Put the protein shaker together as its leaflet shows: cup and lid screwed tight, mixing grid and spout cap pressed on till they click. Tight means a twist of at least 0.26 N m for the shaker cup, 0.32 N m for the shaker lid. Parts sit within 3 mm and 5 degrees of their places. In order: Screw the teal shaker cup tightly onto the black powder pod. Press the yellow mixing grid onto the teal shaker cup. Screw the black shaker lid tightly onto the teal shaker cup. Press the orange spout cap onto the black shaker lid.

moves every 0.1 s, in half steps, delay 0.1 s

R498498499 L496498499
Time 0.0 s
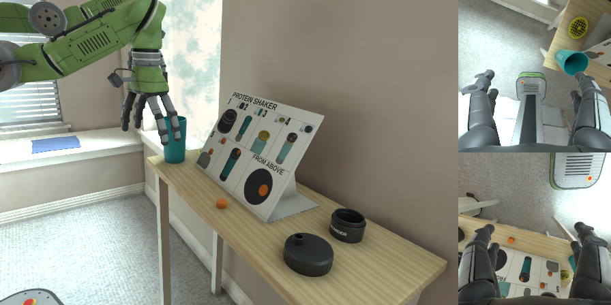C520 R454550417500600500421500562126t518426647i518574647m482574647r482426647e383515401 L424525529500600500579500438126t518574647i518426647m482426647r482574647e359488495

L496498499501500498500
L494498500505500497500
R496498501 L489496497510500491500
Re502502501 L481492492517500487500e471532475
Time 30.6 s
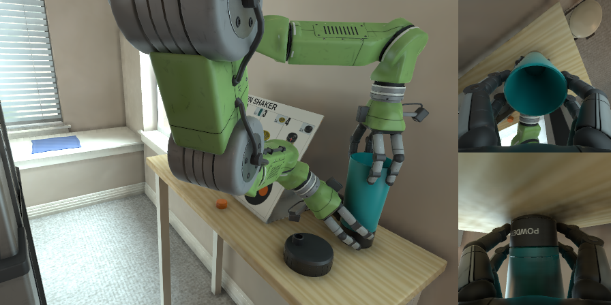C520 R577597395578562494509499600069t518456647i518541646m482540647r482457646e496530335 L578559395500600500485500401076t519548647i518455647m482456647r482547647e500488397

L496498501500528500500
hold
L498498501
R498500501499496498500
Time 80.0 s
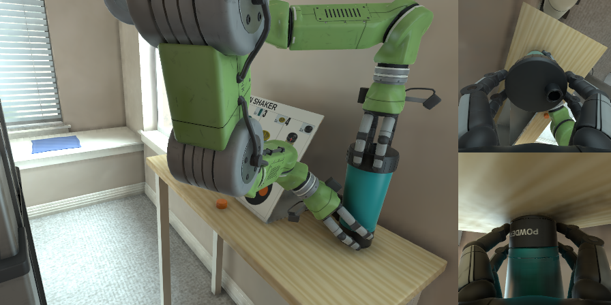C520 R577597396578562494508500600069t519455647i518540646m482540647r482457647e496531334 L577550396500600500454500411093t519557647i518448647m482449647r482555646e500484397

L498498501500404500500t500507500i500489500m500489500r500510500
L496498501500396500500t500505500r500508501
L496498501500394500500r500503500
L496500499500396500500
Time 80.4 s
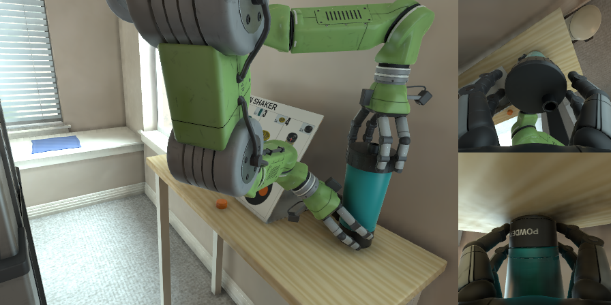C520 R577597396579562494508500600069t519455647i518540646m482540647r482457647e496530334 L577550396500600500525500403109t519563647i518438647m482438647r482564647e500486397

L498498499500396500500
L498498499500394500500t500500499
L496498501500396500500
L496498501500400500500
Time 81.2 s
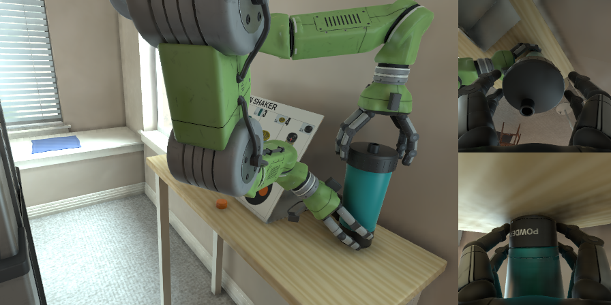C520 R577597396579562494508500600069t519455647i518540646m482540647r482457647e496530334 L577550396500600500600500498109t519563646i518437647m482438647r482563646e500490397

hold
L496500501
hold
Lt500497500i500502500m500502500r500497500
Lt500491500i500508500m500508500r500491500
L496498499499502498500t500488500i500511500m500511500r500488500
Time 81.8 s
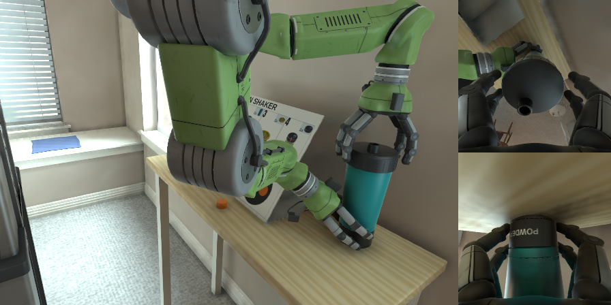C520 R577597396579562494508500600069t519455647i518540646m482540647r482457647e496530334 L577550396499600500600501501107t519561646i518438647m482439647r482561646e500490397

Lt500490500i500511500m500511500r500488500
L498498501500500500500t500494500i500504500m500504500r500495500
Lt500507500i500499500m500499500r500500501
L498498501500502500500t500504501i500505501m500506501r500494501
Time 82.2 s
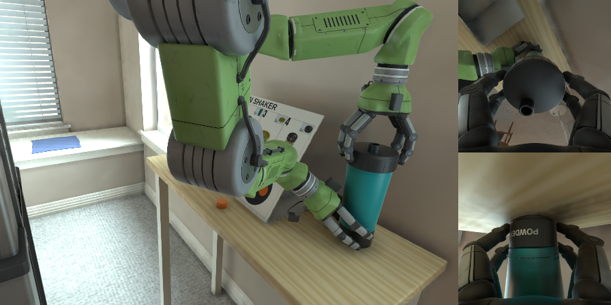C520 R577597396578562494508500600069t519455647i518540646m482540647r482457647e496530334 L577551396500600499600500501088t519551646i518447647m482446647r482552646e500490397

L496498499500514500500t500499501i500512500m500512500r500488500
L496498499500532500500t500492501i500516500m500517500r500483499
L496498501500562500500
L498498501499588498500r500483500
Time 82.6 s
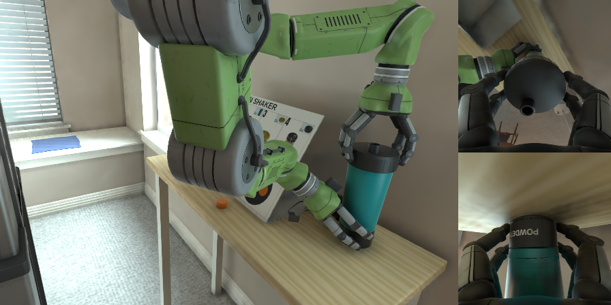C520 R577597396578562494508500600069t519455647i518540646m482540647r482457647e496530335 L577551396499600499599501485087t519553647i518450647m482448647r482552647e500490397

Re501498502 L498498501499604498500e502480499
L496498499502612499500
L496498499500616500500
L496498501500614500500
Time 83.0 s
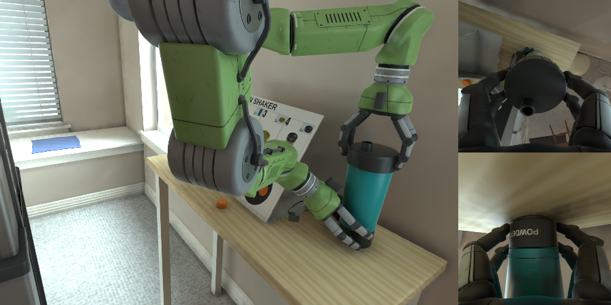C520 R577597396578562494508500600069t519455647i518540646m482540647r482457647e496530335 L577551396500600500561501420086t519553647i518450647m482449647r482552647e500486397

L496498501500610500500
L498498499500604500500
L498498501500582500500
L498498501502556499500
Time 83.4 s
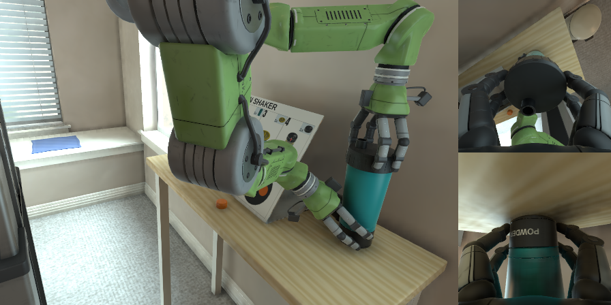C520 R577597396578562493509500600069t519456647i518541646m482540647r482457646e496530335 L577551396500600500489500401086t519552647i518450647m482449647r482553647e500484397

L496498501500530500500t499497500
Li500511500
Rt499512499i501476496m501477496r501526496 Lm500512500r500479500
hold
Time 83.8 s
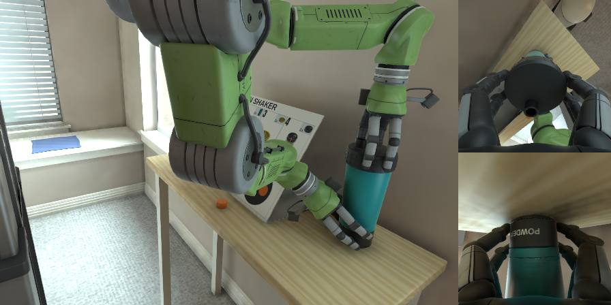C520 R577597396578562492510500600069t519456647i518541647m482540647r482457646e496530335 L577551396500600500473500404085t519552647i518451647m482450647r482554647e500483397

Rt499510499i501480497m501481497r501523497 Li500508500m500509500r500484500
Rt500506500i501485498m501486498r501518498 Lt500499500i500503500m500503500r500495500
Rt500503500i501489499m501490499r501514499 Lt500501500i500499500m500499500r500501500
Rt500501500i501491499m501492499r501511499 Lt500502500m500499500r500502500
Rt499500500i501493500m501494500r501509500 Lt500502500i500499500m500498500r500502500
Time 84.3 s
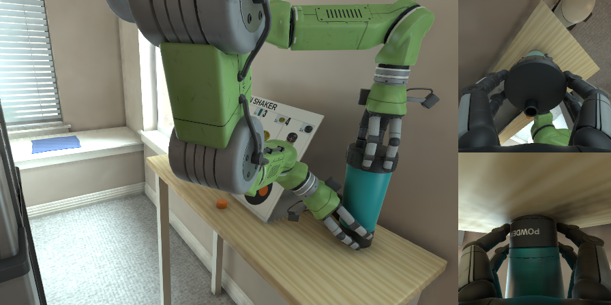C520 R577597396578562493509500600070t519455647i518541647m482540647r482457647e496530335 L577551396500600500472500404088t519553647i518449647m482449647r482555646e500483397

Rt499500500i501495500m501496500r501508500 L496492499t500503500i500498500m500498500r500503500
Rt500499500i501496500m501497500r501507500 L496484499t500505500i500493500m500493500r500505500
Ri501497500m501497500r501507500 L492470500t500508500i500489500m500490500r500508500
Ri501497499m501498499r501506499 L486458502500498500500r500505500
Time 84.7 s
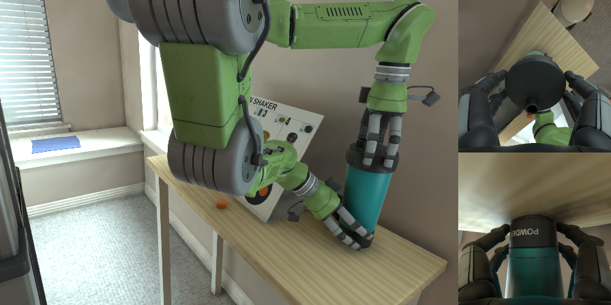C520 R577597396579562494508500600072t518453647i518541647m482541647r482456647e496530335 L577548396500600500471500404096t519558647i518445647m482444647r482559647e499483397

Rt500499500 L471444501500494500500
Ri500497500r500506500 L453434502500490500500t499501499
Ri500498500m500498500r500505500 L429434504500484500500
L409440507501480502500
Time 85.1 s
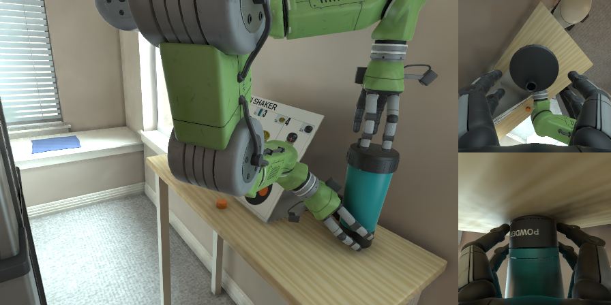C520 R577597396579562494508500600074t518452647i518542646m482541646r482456646e496530334 L571536396501600500476500403108t519563647i518438647m482438647r482563647e491483397

L396456513501482502500
Rm500498500 L388474521499484502500
L384496532499488504500
Re501498502 L383514541e404530513
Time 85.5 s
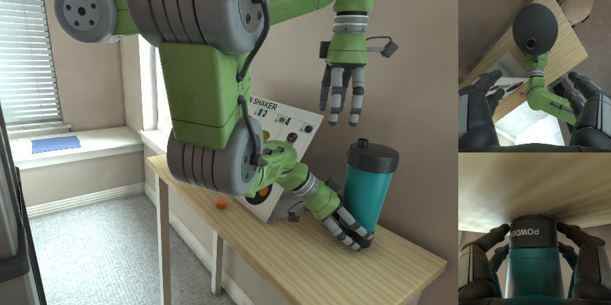C520 R577597396579562494508500600074t518452647i518542646m482542647r482456647e496530335 L549528400503600500488500401108t518563646i518438647m482438647r482563647e470486399

Re501498504 L384528547501496504500e406546510
Re499498502 L385534549e404550506
L384538547e403540502
Re500502500 L386542546501498504500e406536497
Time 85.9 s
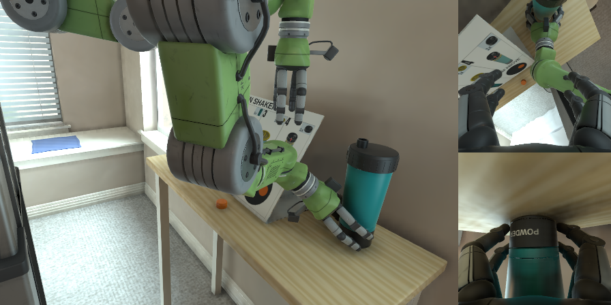C520 R577597396579561494508500600074t518452647i518542646m482542647r482456647e496530335 L526534410503600500491500400108t518563646i518438647m482438647r482563647e448496400

Re501498502 L396552544501496504500e415536491
L409564538501492504500
L428584531501486504500
L444598525501482504500e451534486
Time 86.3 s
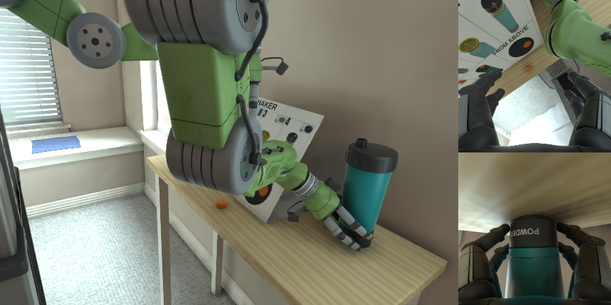C520 R577597396579561494508500600074t518452647i518542646m482542647r482456647e496530335 L505545419502600500495500400108t518563646i518438647m482438647r482563647e432505398

L459612517501480502500
L470622512500478500500
L476622510500476500500
L478616510500478500500
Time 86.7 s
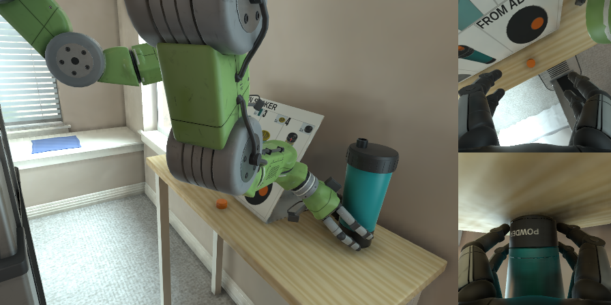C520 R577597396579562494508500600074t518452647i518542646m482542647r482456647e496530335 L498570423500600500510500401108t518563646i518438647m482438647r482563647e425513396

L482598509501482498500
L485578506501486498500
L490550503501492498500
L494530500502496499500
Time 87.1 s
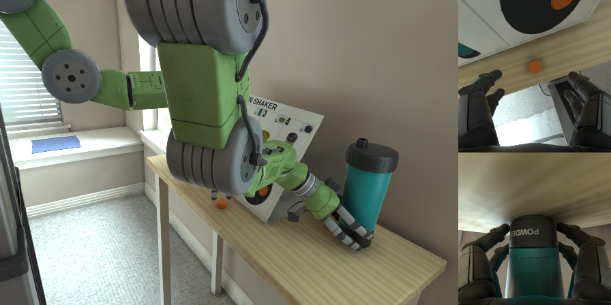C520 R577597396579562494508500600074t518452647i518542646m482542647r482456647e496530335 L494589425500600499522499403108t518563646i518438647m482438647r482563647e424518395

L498512499
hold
hold
hold
hold
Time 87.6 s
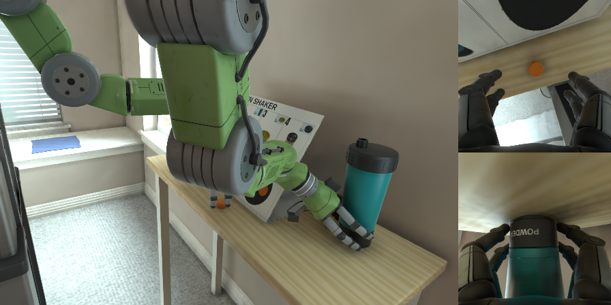C520 R577597396579561494508500600074t518452647i518542646m482542647r482456647e496530335 L494592425500600500523500403108t518563646i518438647m482438647r482563647e423519395

L499500498
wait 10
L499502498t500496500i500501500m500502500r500498500
L501504498t500491500i500507500m500507500r500492500
L501508496500498500500t500487500i500511500m500512500r500488500
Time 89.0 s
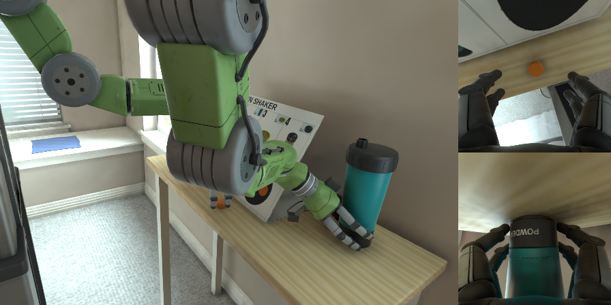C520 R577597396579561494508500600074t518452647i518542646m482542647r482456647e496530335 L494592425500600500523500403103t518559646i518440647m482440647r482560647e424519395

L499512496i500511500m500512500r500488500
L499514496t500494500i500511500m500512500r500488500
L499514498t500497500i500511500m500512500r500488500
L499514498t500496500i500511500m500512500r500488500
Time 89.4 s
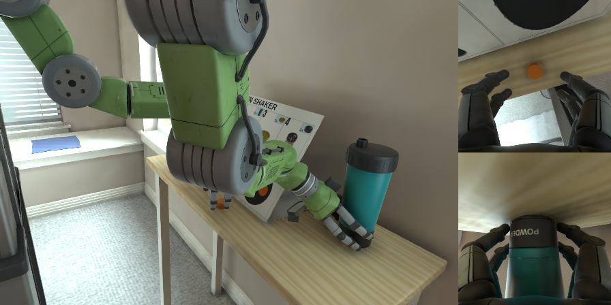C520 R577597396579561494508500600074t518452647i518542646m482542647r482456647e496530335 L494595424500600500524500403079t518549646i518454647m482455647r482545647e424520395

L499514498t500494500i500511500m500512500r500488500
L499514498t500492500i500511500m500506500r500494500
L498516499t500491500i500505500m500505500r500495500
L498514499t500490500i500505500m500504500r500496500
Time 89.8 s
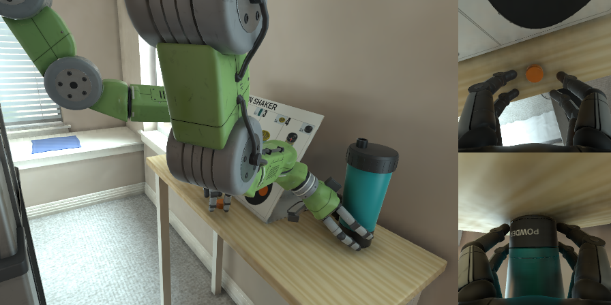C520 R577597396579561494508500600074t518452647i518542646m482542647r482456647e496530335 L494599424500600500524500403059t518540646i518465647m482465647r482535647e424520395

L499510498t500497500i500507499m500507499r500493499
Lt500486498i500524494m500524494r500476494
Lt500496500i500501500m500501500r500499500
Lt500489498i500510498m500510498r500490498
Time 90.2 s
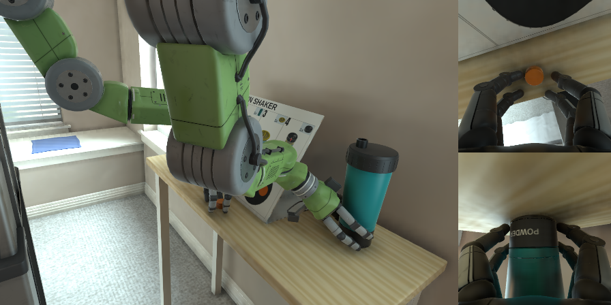C520 R577597396579561494508500600074t518452647i518542646m482542647r482456647e496530335 L494600424500600500524500403032t518528646i518480644m482480644r482520644e425521395

Lt500503501i500488502m500488503r500512503
Li500492501
hold
Lm500496500r500504500
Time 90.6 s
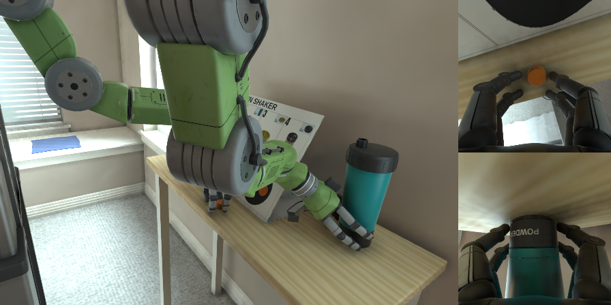C520 R577597396579561494508500600074t518452647i518542646m482542647r482456647e496530335 L494600424500600500524500403045t518531646i518470646m482470647r482530647e425521395

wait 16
L499500496t500498500i500501500m500501500r500499500
L498500492t500493500i500507500m500507500r500493500
Lt500488500i500512500m500512500r500488500
Lt500488500i500512500m500512500r500488500
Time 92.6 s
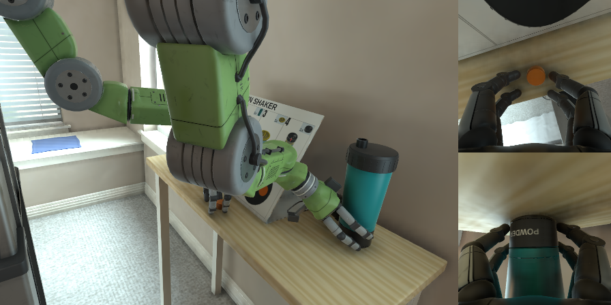C520 R577597396579561494508500600074t518452647i518542646m482542647r482456647e496530335 L494600423500600500524500403039t518527647i518472646m482472647r482528646e424521395

Lt500496500
Lt500496498i500506498m500505498r500495498
Lt500490496i500515494m500512495r500489495
Lt500484493i500522490m500518491r500482491
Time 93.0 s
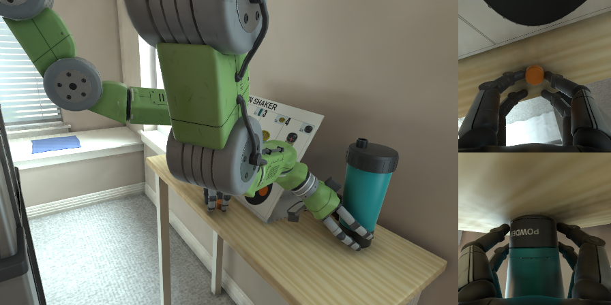C520 R577597396579561494508500600074t518452647i518542646m482542647r482456647e496530335 L494600423500600500524500403027t518521647i518478647m482482646r482518645e424521395

Li500521491m500515493r500485493
Lt500482493i500523491m500511496r500489496
L499494498t500483494m500507499r500493499
L499484498
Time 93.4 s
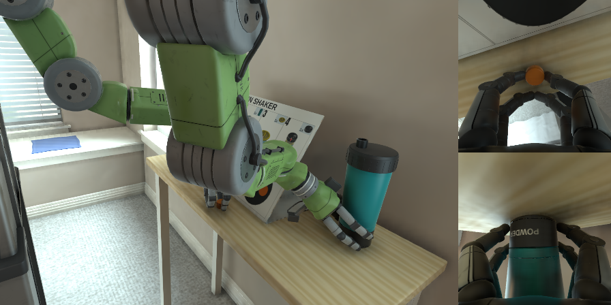C520 R577597396579561494508500600074t518452647i518542646m482542647r482456647e496530335 L494600423500600500524500403024t518520646i518480646m482494641r482506640e424521395

L504466499499498498500m500507497
L508448498501498496500
L514426498502500493500
L522406496502500491500
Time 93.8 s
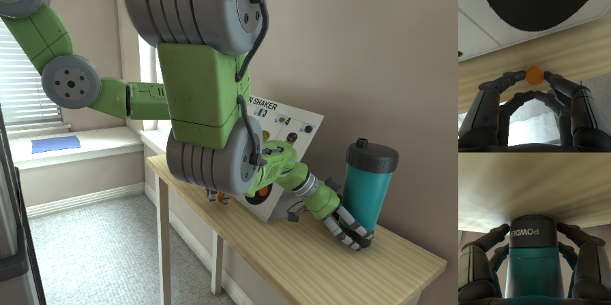C520 R577597396579561494508500600074t518452647i518542646m482542647r482456647e496530335 L496592423502600501525500403024t518520646i518479646m482494642r482506642e423518395

L528390497501500489500
L532384496503500489500
L534380495503500489500
L536380495503500489500
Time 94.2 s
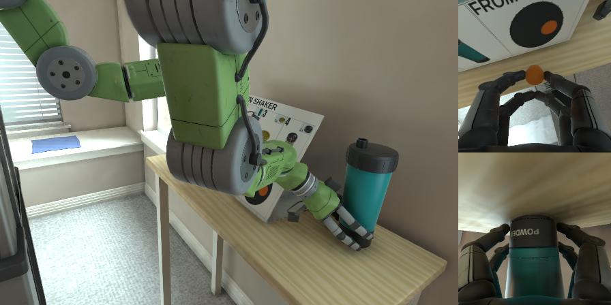C520 R577597396579561494508500600074t518452647i518542646m482542647r482456647e496530335 L502569423511599503525500403024t518520646i518479646m482494642r482506642e423514395

L543386489503500489500
L551394481503500489500
L563406471501500489500
L573422462501500489500
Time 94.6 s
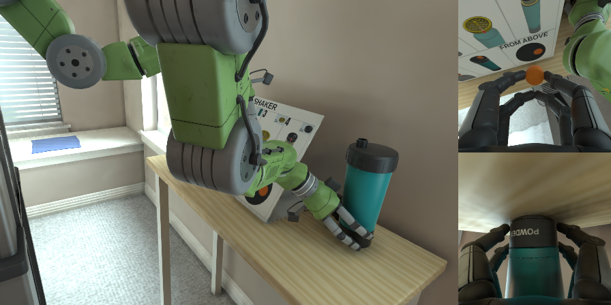C520 R577597396579561494508500600074t518452647i518542646m482542647r482456647e496530335 L512546420520598505525500403024t518520646i518479646m482494642r482506642e431509398

L584444451503500489500
L593464443505500486500
L599484437504500483500
L601498436503500481500
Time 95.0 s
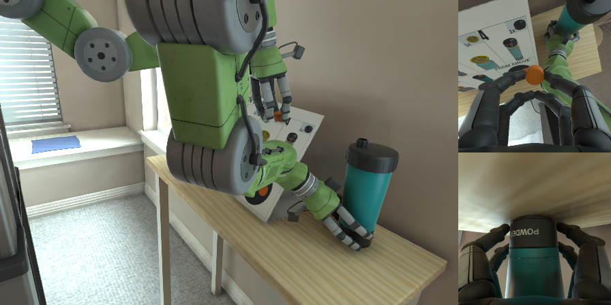C520 R577597396579561494508500600074t518452647i518542646m482542647r482456647e496530335 L531535410528596508525501403024t518520646i518479646m482494642r482506642e445507399

L598508439503500481500
L592512447503502481500
L576512460502502485500
L559512472501500487500
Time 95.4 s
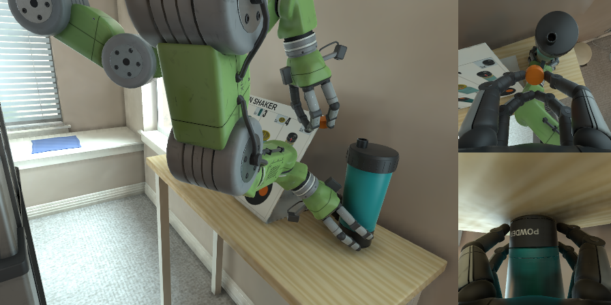C520 R577597396579561494508500600074t518452647i518542646m482542647r482456647e496530335 L551537398538592510525500403024t518520646i518479646m482494642r482506642e457509396

L538510486
L520508497501500496500
L508504500
hold
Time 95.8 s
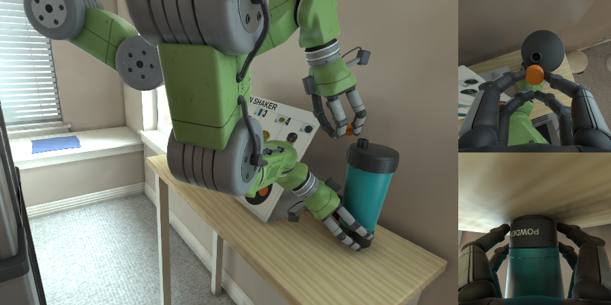C520 R577597396579562494508500600074t518452647i518542646m482542647r482456647e496530335 L559538395542590511525500403024t518520646i518479646m482494642r482506642e461509395

hold
L496500501499500498500
hold
hold
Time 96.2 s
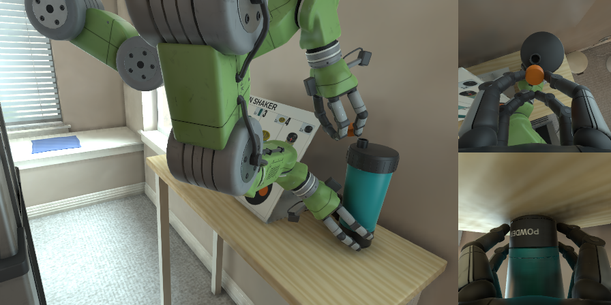C520 R577597396579561494508500600074t518452647i518542646m482542647r482456647e496530335 L559539395543590511525500403024t518520646i518479646m482494642r482506642e460510395

hold
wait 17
L508502500
L519506501502500499500
L523508502
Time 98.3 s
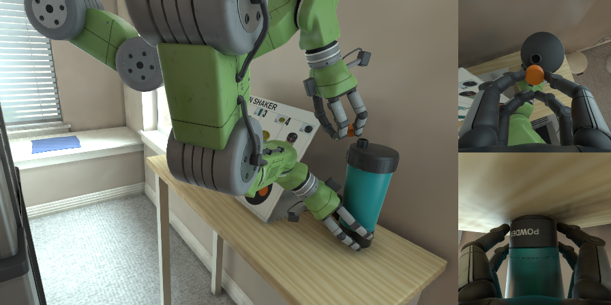C520 R577597396579561494508500600074t518452647i518542646m482542647r482456647e496530335 L560539395543590511525500403024t518520646i518479646m482494642r482506642e462510395

L522508505
L516506504500500500500
L509506502
L507502502
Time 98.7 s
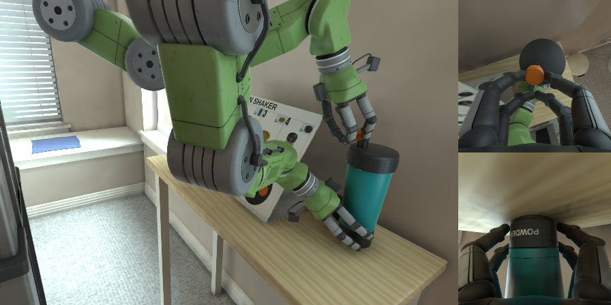C520 R577597396579562494508500600074t518452647i518542646m482542647r482456647e496530335 L565541396542590511525500403024t518520646i518479646m482494642r482506642e465509395

L507502502500500500500
L507500502498500507500
L506500500496500516500
L507498502494500524500
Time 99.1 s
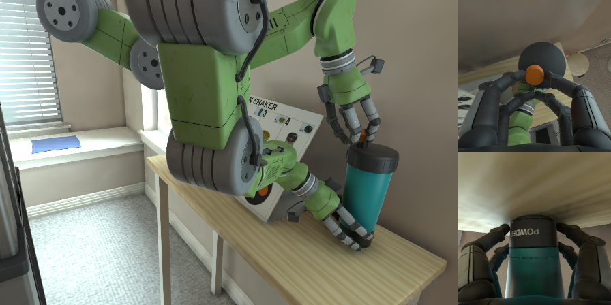C520 R577597396579561494508500600074t518452647i518542646m482542647r482456647e496530335 L567542397539591510525500403024t518520646i518479646m482494642r482506642e470507395

L506494500492500531500
L506494500489500536500
L507494502489500538500
L504496501490500534500
